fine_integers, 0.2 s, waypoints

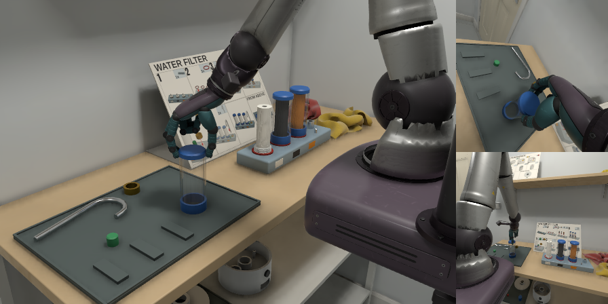R 451 85 144, 0 -1 -100, 82 58 0, 51, tips 15 14 124, 24 80 125, 6 80 125, -10 40 64, -21 40 58. Base. Camera -124 648 484, 60 -70 -39, -76 -65 0
45129,8491,14387,14415,27865,-96,5089,1501,1408,12419,2379,8014,12525,597,7980,12514,-973,4004,6380,-2133,3958,5789,0,0,0

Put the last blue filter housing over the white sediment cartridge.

45222,7933,15870,14279,27905,14,3522,1792,4992,11443,2177,6192,12235,553,6226,12016,-973,4004,6093,-2025,3955,5552,1,-2,0
